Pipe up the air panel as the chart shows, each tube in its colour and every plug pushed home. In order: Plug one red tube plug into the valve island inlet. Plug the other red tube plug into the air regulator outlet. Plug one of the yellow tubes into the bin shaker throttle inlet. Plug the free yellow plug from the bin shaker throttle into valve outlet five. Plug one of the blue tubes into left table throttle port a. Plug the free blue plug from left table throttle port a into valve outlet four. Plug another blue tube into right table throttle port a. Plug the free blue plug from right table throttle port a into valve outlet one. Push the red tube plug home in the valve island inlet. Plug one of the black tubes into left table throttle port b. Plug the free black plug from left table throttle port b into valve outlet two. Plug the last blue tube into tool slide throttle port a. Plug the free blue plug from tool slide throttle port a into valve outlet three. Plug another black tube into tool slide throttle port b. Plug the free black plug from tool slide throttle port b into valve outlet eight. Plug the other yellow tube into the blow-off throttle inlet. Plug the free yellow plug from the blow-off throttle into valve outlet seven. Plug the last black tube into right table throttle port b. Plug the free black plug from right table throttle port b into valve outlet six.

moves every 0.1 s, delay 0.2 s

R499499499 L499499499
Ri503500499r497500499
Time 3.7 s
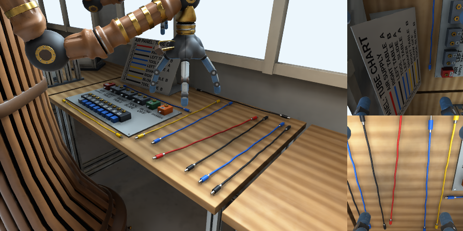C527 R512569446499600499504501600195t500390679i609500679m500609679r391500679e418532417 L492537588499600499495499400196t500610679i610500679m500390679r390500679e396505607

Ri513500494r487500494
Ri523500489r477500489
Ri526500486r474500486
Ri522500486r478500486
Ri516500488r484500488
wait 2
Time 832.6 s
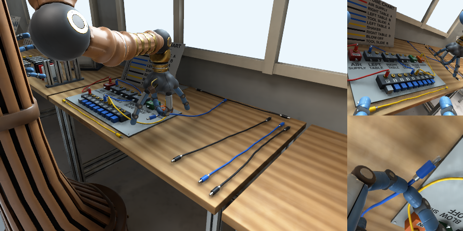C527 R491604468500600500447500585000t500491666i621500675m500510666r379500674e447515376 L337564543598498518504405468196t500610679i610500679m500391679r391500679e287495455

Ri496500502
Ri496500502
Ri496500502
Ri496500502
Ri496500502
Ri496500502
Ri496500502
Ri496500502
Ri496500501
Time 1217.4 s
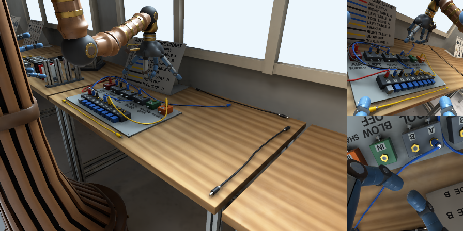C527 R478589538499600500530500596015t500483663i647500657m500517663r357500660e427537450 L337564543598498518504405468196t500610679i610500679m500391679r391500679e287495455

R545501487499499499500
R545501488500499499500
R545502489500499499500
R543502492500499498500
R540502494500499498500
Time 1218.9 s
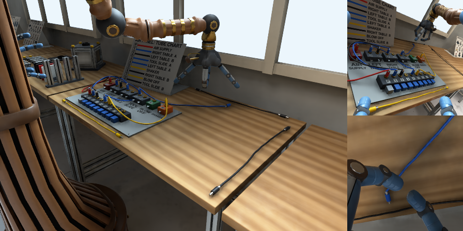C527 R543597528498600500523501597015t500483663i646500658m500517663r354500658e446521494 L337564544598498518504405468196t500610679i610500679m500391679r391500679e287495455

R527513502
R523513502500499498500
R517512502
R512512502
R506512501
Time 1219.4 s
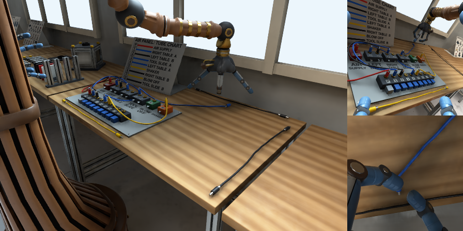C527 R559605528499600499521501598015t500483663i646500658m500517663r354500658e463513497 L337564543598498518504405468196t500610679i610500679m500391679r391500679e287495455

R502511500
R501511499
R500512499501499500500
R500512499
R500512499
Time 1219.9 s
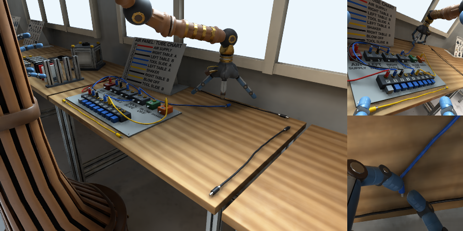C527 R563612529500600499521501598015t500483663i646500658m500517663r354500658e470510497 L337564543598498518504405468196t500610679i610500679m500391679r391500679e287495455

R499509499
R499505499
R500502500
hold
R499499499
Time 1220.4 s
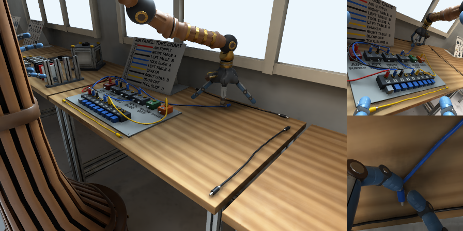C527 R563617529499600500520500598015t500483663i646500658m500517663r354500658e473509495 L337564543598498518504405468196t500610679i610500679m500391679r391500679e287495455

hold
hold
R499501500
R499503499
R499505499
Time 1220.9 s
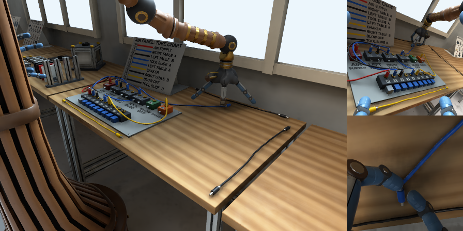C527 R563618529499600500520500598015t500483663i646500658m500517663r354500658e473509495 L337564543598498518504405468196t500610679i610500679m500391679r391500679e287495455

R499506499
R500505500
R500504500
R500504500
R499504499
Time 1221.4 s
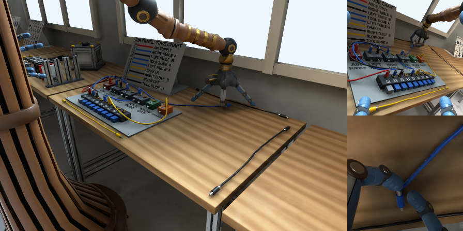C527 R563621529499600500520500598015t500483663i646500658m500517663r354500658e475509494 L337564543598498518504405468196t500610679i610500679m500391679r391500679e287495455

R499503500
R499503500
R500501499
hold
R499500499
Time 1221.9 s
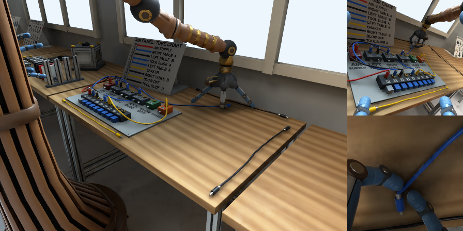C527 R563623529499600500520500598015t500483663i646500658m500517663r354500658e477508494 L337564543598498518504405468196t500610679i610500679m500391679r391500679e287495455

hold
hold
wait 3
R499498500
hold
hold
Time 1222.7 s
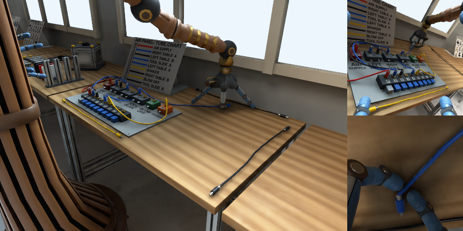C527 R563624529499600500520500598015t500483663i646500658m500517663r354500658e477508493 L337564543598498518504405468196t500610679i610500679m500391679r391500679e287495455

hold
R499500499
R499501499
R499501499
hold
R499500500
hold
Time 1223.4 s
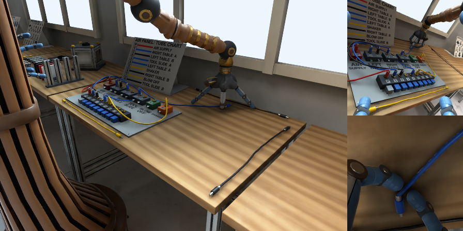C527 R563624529499600500520500598015t500483663i646500658m500517663r354500658e477508493 L337564543598498518504405468196t500610679i610500679m500391679r391500679e287495455

hold
hold
Rt500505500m500495500
hold
Rt500505500m500495500
Rt500505500m500495500
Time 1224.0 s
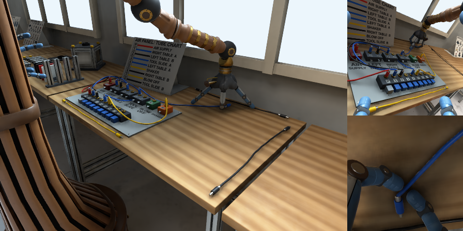C527 R563624529499600500520500598011t500485663i646500658m500516663r354500658e477507493 L337564543598498518504405468196t500610679i610500679m500391679r391500679e287495455

Rt500505500m500495500
Rt500505500m500495500
Rt500506499m500494499
Rt500503498m500496497
R499500499t500505495i497500503m500492494r503500503
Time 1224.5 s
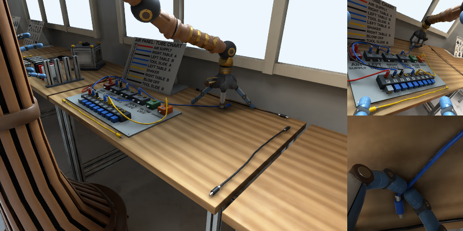C527 R563624529499600500520500598002t500490665i646500658m500511665r354500658e477507493 L337564543598498518504405468196t500610679i610500679m500391679r391500679e287495455

Rt500506495i493500506m500491494r507500506
Ri491500508r508500506
Ri492500507r508500506
Ri493500505r508500506
Ri495500504r508500506
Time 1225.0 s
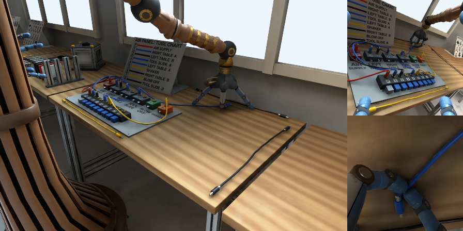C527 R563624529499600500520500598000t500491664i639500663m500510664r361500664e477508493 L337564544598498518504405468196t500610679i610500679m500391679r391500679e287495455

R500498499i496500503r508500505
R500497499i494500504r508500505e499498504
R499495499i497500502r508500505
R498492500i498500501r508500505
R499489500i497500502r507500504
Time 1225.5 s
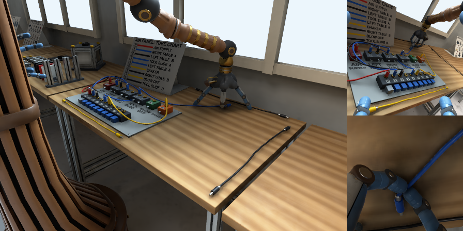C527 R563623529500600500520500598000t500491665i633500669m500510665r369500669e477507494 L337564543598498518504405468196t500610679i610500679m500391679r391500679e287495455

R498488500i496500502
R498487499i496500503r504500502
R496487498i497500502
R494485497i497500502
R490485496i500500499
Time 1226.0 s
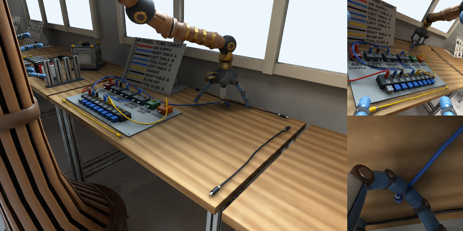C527 R563617529500600500520500598000t500491665i628500671m500510665r378500674e472509496 L337564543598498518504405468196t500610679i610500679m500391679r391500679e287495455

R489484495i501500499
R487482495i499500500
R488483495i496500502
R490487496
R494492497i496500502
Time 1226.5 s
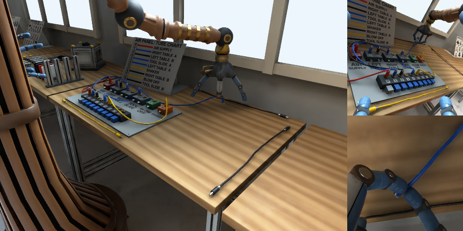C527 R557609527500600500520500598000t500491665i626500672m500510665r379500675e462514496 L337564543598498518504405468196t500610679i610500679m500391679r391500679e287495455

Ri497500501
R499499499
hold
hold
hold
